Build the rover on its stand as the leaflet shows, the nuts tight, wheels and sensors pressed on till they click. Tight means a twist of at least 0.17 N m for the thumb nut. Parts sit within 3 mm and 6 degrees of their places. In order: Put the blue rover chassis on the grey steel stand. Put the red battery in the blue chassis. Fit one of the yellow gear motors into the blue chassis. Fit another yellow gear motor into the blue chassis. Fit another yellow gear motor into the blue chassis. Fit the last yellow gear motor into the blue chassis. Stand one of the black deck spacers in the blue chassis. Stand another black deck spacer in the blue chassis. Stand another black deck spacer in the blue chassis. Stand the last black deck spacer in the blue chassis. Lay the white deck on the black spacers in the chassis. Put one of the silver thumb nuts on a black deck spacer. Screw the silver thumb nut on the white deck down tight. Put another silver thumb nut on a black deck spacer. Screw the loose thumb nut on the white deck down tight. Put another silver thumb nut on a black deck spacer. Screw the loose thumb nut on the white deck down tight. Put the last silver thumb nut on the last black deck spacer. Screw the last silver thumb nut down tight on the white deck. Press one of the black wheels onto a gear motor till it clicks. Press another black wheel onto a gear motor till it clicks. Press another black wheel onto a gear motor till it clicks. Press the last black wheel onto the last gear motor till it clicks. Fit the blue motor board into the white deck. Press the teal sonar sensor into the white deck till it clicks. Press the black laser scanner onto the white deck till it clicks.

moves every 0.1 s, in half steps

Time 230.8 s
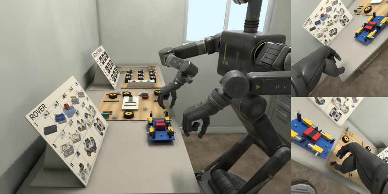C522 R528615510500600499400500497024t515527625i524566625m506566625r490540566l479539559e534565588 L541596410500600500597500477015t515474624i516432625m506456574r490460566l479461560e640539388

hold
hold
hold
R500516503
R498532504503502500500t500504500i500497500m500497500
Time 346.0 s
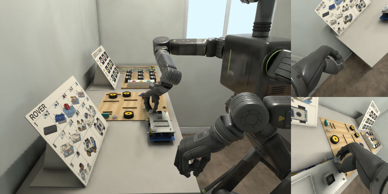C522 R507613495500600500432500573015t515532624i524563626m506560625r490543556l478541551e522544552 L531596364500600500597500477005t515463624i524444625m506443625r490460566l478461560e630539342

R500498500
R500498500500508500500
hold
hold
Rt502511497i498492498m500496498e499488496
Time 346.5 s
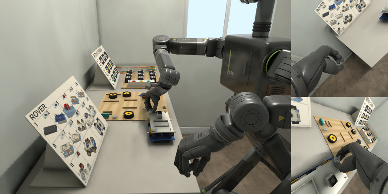C522 R507613495500600500441500581015t515532624i524563626m506560625r490543556l478541551e521542548 L531596364500600500597500477005t515463624i524444625m506443625r490460566l478461560e630540342

R501498502t501503499i500498499m500499499
R501496502t500499500i500501500m500501500e500480493
R501496502500496500500t500499500i500501500m500501500e500480500
R501494502500474500500t500498500i500502500m500502500e503476513
R500492503500448500500t500498500i500502500m500502500
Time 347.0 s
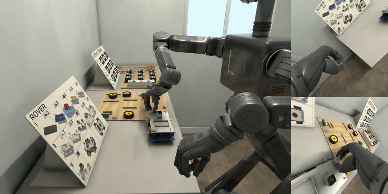C522 R507612495500600500436500577019t514530625i525566626m506563625r490543556l478541551e521537548 L530596364500600500597500477005t515463624i524444625m506443625r490460566l478461560e630539342

R501490504500414500500t501494500i500505500m500506500r500499502l500499502
R501490504500388500500t501494500m500508500r500499504l500499503
R504494505500374500500m500505500
R502496503500372500500i499500500r500499506l501499505e550482618
R501498504500372500500e559480609
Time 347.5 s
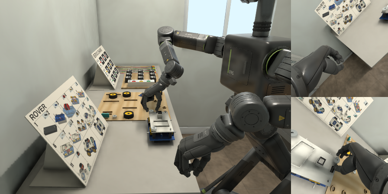C522 R507611495500600501401500485032t515523625i524570626m506570625r490541562l479540556e529532569 L531596364500600500597500477005t515463624i524444625m506443625r490460566l478461560e630539342

R501498504497374500500i499499499r500499505l500500503
R502500503497392500500m501500500r500500502l500500502e545472559
R500496503497410500500r500500502
R498498501499420498500
R498498501499432498500l500500501
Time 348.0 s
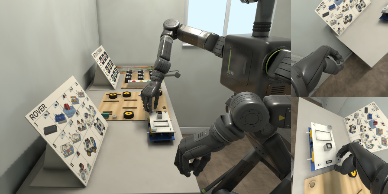C522 R508611495501600501446501416031t515523625i523570625m507570625r490541566l478539559e538523581 L531596364500600500597500477005t515463624i524444625m506443625r490460566l478461560e630539342

R496496501498450501500
R495496504498462501500e496466475
R497498502498466501500
R500500503500466500500
R502500503500466500500e504570538
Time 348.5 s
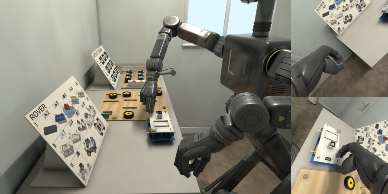C522 R507611495500600500475500403031t515523625i523570625m507570625r490541566l478539559e537519578 L531596364500600500597500477005t515463624i524444625m506443625r490460566l478461560e630539342

R502500503500466500500
R501500502500464500500e500564520
R498498501500448500500
R498498501500424500500
R498498501500404500500
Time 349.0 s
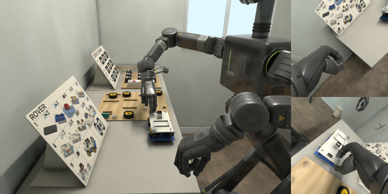C522 R507611496500600501522501403031t515523625i523570625m507570625r490541566l478539559e536535582 L531596364500600500597500477005t515463624i524444625m506443625r490460566l478461560e630540342

R500500500500390500500
R500500500500378500500e450526415
R500498500500370500500
R500498500500370500500e454504391
R502500499502368499500
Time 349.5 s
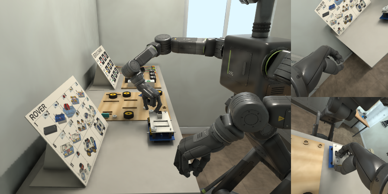C522 R507611495500600499596500471031t515523625i523570625m507570625r490541566l478539559e525542562 L530596364500600500597500477005t515463624i524444625m506443625r490460566l478461560e630540342

R500500500503370500500e472492395
R501504502502370503500
R500504503502374503500t500504500i500498500m500496500e487484421
R501508504502396503500t500506500i500496500m500495500
R500506503502424503500m500494500
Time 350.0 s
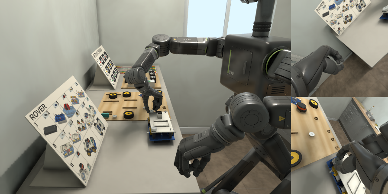C522 R507612495500600499576500566024t515527625i523567625m507566625r490541566l478539559e520540542 L531596364500600500597500477005t515463624i524444625m506443625r490460566l478461560e630539342

R500504503502460503500t500505500i500496500m500494500
Rt500500499i500496500m500495500
Rt500499500i500496501m500494500
R501500504500504500500i500496500m500499500
R500500503500524500500t501509498i500498499m499497498
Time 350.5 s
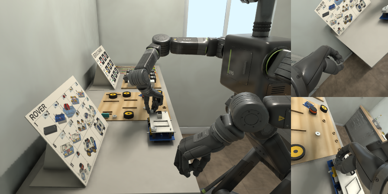C522 R507613495500600500568500573019t515527625i523562626m507561626r490541566l478539559e520540540 L531596364500600500597500477005t515463624i524444625m506443625r490460566l478461560e629539342

R500500503500552500500t502520494i499495497m499493496r500500497l501500498e501506514
R500500503500582500500t503529489i498490496m499488494
R501498504498606501500t504527490i498488496r500500497l501500497e507510555
R502498506498618501500i498487495m500487494r500500497
R503498508500622500500l501500498e518502582
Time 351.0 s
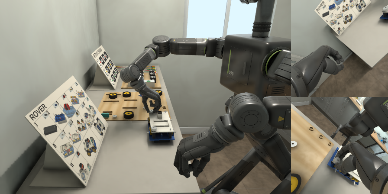C522 R507613495499600500600501502014t513531624i523562625m506559624r490541562l479540556e521542549 L530596364500600500597500477005t515463624i524444625m506443625r490460566l478461560e630540342

R503498508499622498500t505526490m499488495r500500497l500500498e525498592
R502498506499620498500t506527490i498488496l500500498e535498602
R503498508498620501500r500501497l500500498
R505498506498620501500e547486597
R505498506498620501500t507526490r500501497l500501498e549476586
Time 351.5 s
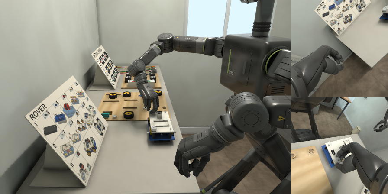C522 R506613495499600501553501415014t512532624i523562625m505559625r490541558l479540553e530541573 L530596364500600500597500477005t515463624i524444625m506443625r490460566l478461560e630539342

R506498505497614500500e548468572 Le500502500
R506500505497594500500e535466552
R507498502497574500500t507525490i498486495r499501499l500501499e524460527
R507498502499562498500e511448504
R507498502499560498500
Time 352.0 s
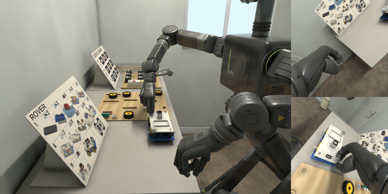C522 R506613495500600500485500401013t513532624i524563625m505559625r490542556l478541551e537532583 L530596364500600500597500477005t515463624i524444625m506443625r490460566l478461560e630539342

R507500502500554500500e504446492
R508498501500550500500e504482499
R508498501500548500500e508522517
R508498501499548498500t509525490r500501500e510550525
R508500501499552498500e508564524 Le500496500
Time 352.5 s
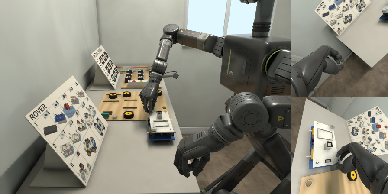C522 R507613496500600500445500416013t512533623i524562625m505560625r490543556l478541551e539530584 L530596364500600500597500477005t515463624i524444625m506443625r490460566l478461560e630540342

R507500500500570500500e503584513
R507498500501592502500e491590495
R507498500498594501500
R506498498498576501500t511525490m501487493
R504498499498546501500
